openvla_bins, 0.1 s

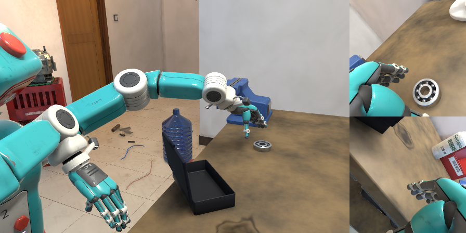R -113 161 472, 3 94 33, 89 12 -44, 63, tips 10 -8 81, 14 69 82, 3 70 83, -8 70 80, -19 69 68. L 212 36 750, 35 93 8, -75 33 -57, 63, tips 10 8 81, 14 -69 82, 3 -70 83, -8 -70 80, -19 -69 68. Camera 347, -4 -94 -33

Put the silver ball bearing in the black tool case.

128 128 128 128 128 128 255 128 128 128 128 128 128 128 128 128 128 128 128 128 128 128 131 128 129 128 125 128 255 128 128 128 128 128 128 128 128 128 128 128 128 128 128 128
